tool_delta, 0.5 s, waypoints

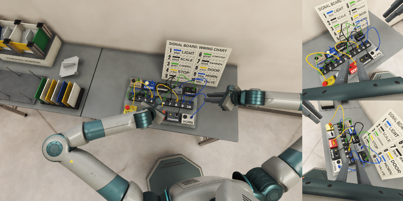R 320 887 346, -48 82 33, 56 0 83, 24. L 47 888 294, 33 82 47, 82 0 -57, 25. Base. Camera 1157, 0 94 35, 100 0 0

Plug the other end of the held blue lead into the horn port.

done
